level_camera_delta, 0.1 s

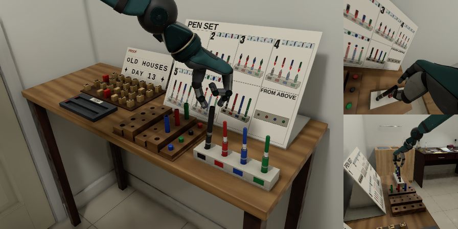R 73 303 593, -2 100 0, 99 2 14, 11, tips 15 29 124, 16 66 125, 6 44 73. Camera 1257, -3 48 87, 100 7 0

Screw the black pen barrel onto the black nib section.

R502509500500501505497t500501500i500499500m500500501
